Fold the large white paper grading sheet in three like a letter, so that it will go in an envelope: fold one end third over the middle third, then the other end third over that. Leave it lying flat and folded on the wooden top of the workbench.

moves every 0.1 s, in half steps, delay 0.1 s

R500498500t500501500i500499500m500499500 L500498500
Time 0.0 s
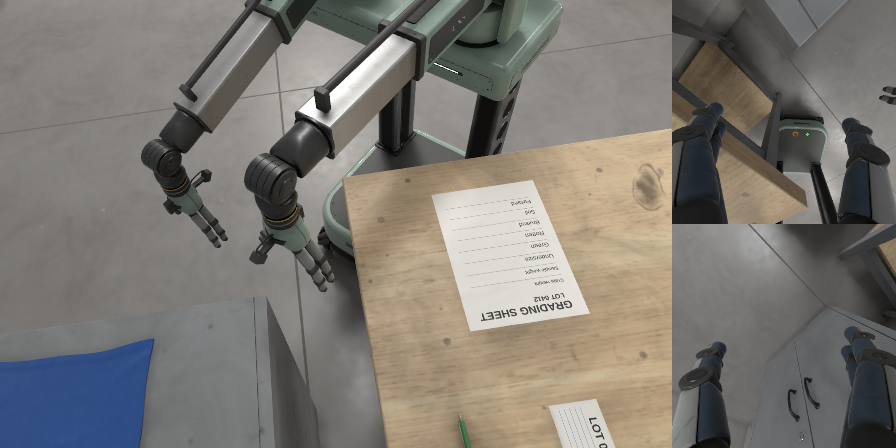C556 R392749419500600500579500438126t500425646i512574647m488574647e407681438 L459705367500600500421500562126t500575645i512426647m488426647e474644387

R521494487496508495500t500512500i500488500m500488500 L513488494499498502500
R556488468489520487500 L532472481497492501500
R586480451484530479500i500493500m500493500 L553460468496488502500
R602476444482534476500t500506502i500496501m500496501 L566458462494484503500
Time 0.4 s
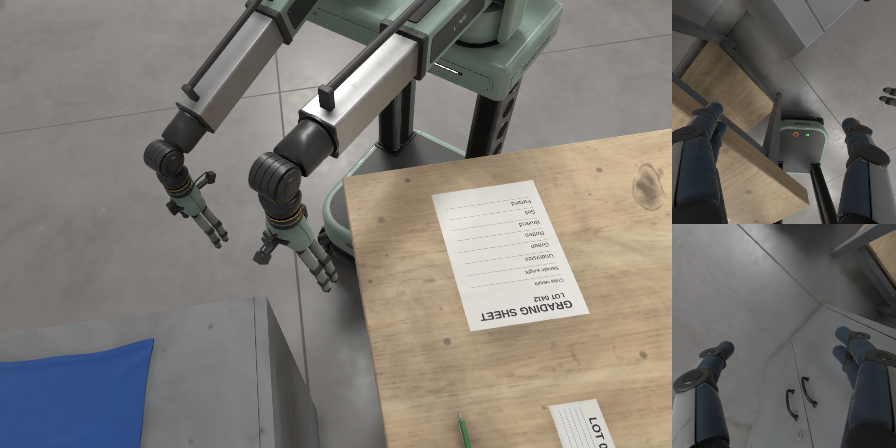C556 R397748416504600497575495434110t500436646i512563647m488563647e408681438 L461703365500600499420500560126t500575645i512426647m488426647e476642386

R608470442483536474500t500499500i500498500m500498500 L575468458494484503500
R608466442484536472500t500499499 L577480459494482503500
R602448448485536470500t500500498 L581490459494482503500
R593426455488532472500t500512501i500492501m500492501 L583494460492482502500
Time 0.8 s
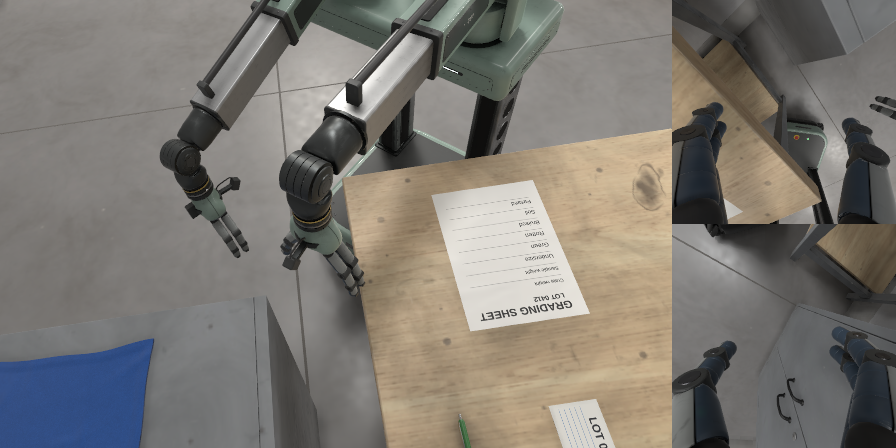C556 R414744407516598486558479421106t500437646i512560647m488560647e417678436 L473698358498600496415500552126t500575645i512426647m488426647e486638383

R585406461490528473500t500502501i500500499m500500499 L584496463492482502500
R580394466492524474500t500499500i500502499m500502499 L585496466492482502500
R578392469493524473500 L585496466492482502500
R579390467494524474500 L585496469492482502500
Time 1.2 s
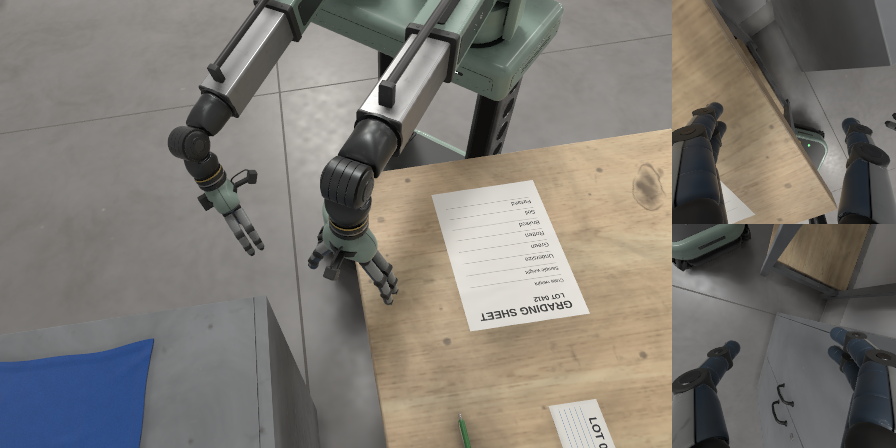C556 R429729400527593477541467415102t500440646i512559647m488559647e424669435 L487698352497600491410501543126t500575645i512426647m488426647e498638380

R581392468495526472500i500501500m500501500 L586496471492482502500
R583394469496526470500 L587496474492480502500
R587398470497526466500 L588496475492480502500
R591402470498526464500 L589496478492482502500
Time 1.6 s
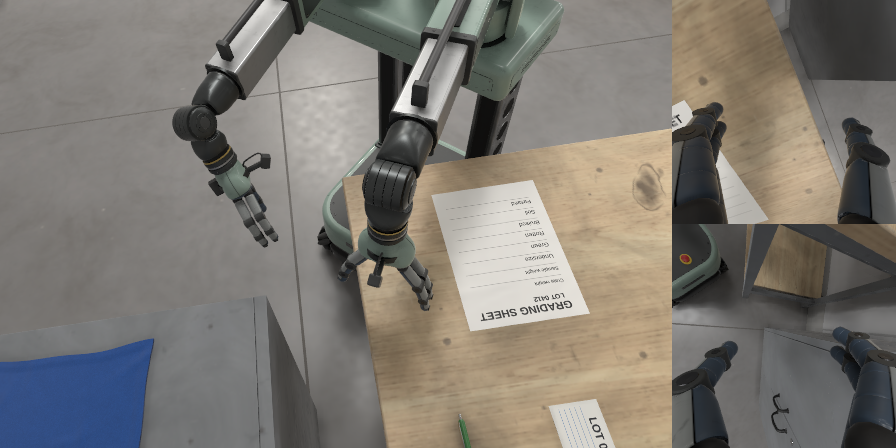C556 R442712395537588470522460411105t500439646i512561647m488561647e430657435 L501697347497599486406501533126t500575645i512426647m488426647e511638379

R595408472499528462500 L588496480492482502500
R597414473500528461500 L589496482493482500500
R597422476503528460500 L590496485491482499500
R597434476504526458500 L591496486491482499500
